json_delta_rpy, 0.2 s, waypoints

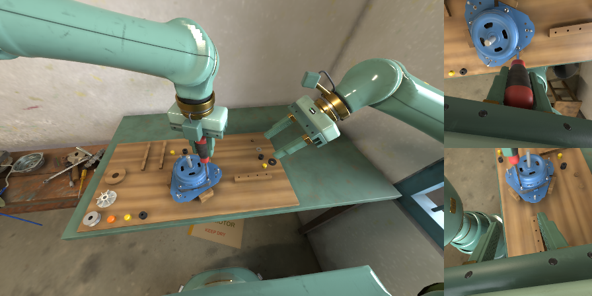R 402 -167 247, -1 71 -71, 100 1 -1, 58. L 411 12 236, 0 0 -100, -36 -93 0, 29. Base. Camera 163 -8 522, 65 -7 -75, -11 -99 0

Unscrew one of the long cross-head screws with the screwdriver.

{"right": {"position": {"x": 0.3, "y": 0.1, "z": -0.2}}, "left": {"position": {"x": -0.3, "y": 0.9, "z": -0.5}, "rotation": {"roll": 0.0, "pitch": 0.0, "yaw": -30.0}, "grip": 0.00}, "base": {"forward": 0.3, "left": -0.2, "turn_left": 0.0}}
